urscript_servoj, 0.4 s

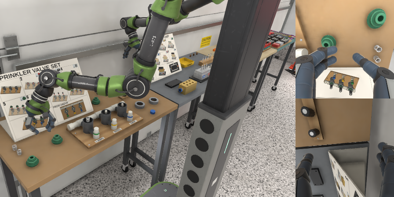R joints 0 49 27 0 -116 0, 643 -223 171, 0 0 -100, 100 0 0, 126, tips 0 -75 146, 12 74 147, -12 74 147. L joints 36 5 85 -27 -64 -130, 423 524 96, -2 -5 -100, 17 98 -6, 31, tips 0 25 145, 12 -23 147, -12 -24 147. Torso joints 840. Camera -433 893 792, 55 -67 -50, -73 -67 11
servoj([0.0050, 0.8561, 0.4715, -0.0033, -2.0253, -0.0054]) # right
rq_move(0) # right
set_thumb([0.000, -0.075, 0.146]) # right
set_index([0.012, 0.074, 0.147]) # right
set_middle([-0.012, 0.074, 0.147]) # right
servoj([0.6370, 0.0859, 1.4843, -0.4794, -1.1239, -2.2700]) # left
rq_move(192) # left
set_thumb([0.000, 0.025, 0.145]) # left
set_index([0.012, -0.023, 0.147]) # left
set_middle([-0.012, -0.024, 0.147]) # left
set_torso([0.840])

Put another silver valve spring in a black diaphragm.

servoj([0.0050, 0.8548, 0.4742, -0.0035, -2.0268, -0.0054]) # right
servoj([0.7483, 0.2700, 1.1736, -0.4688, -0.9550, -2.3131]) # left
set_middle([-0.012, -0.024, 0.146]) # left
